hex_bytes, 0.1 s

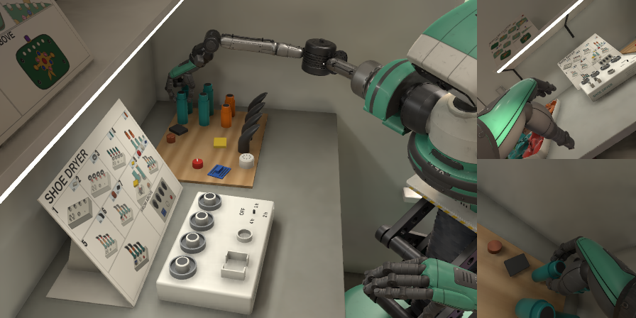R -183 707 1468, 0 100 0, -99 0 16, 31, tips 15 22 125, 24 68 126, 6 68 126, -10 41 66, -21 39 59. L 259 614 542, -59 79 18, 75 62 -23, 96, tips 15 12 123, 21 -106 124, 4 -106 125, -13 -107 122, -28 -104 102. Base. Camera 806, 0 54 84, 100 -1 0

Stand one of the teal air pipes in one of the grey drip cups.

800800800800800800D8D80C8807DB7F47C67F38007CD7ED8008007E27FF8007F3800800800800800800000800800800800800800800800800800800800800800800800800800
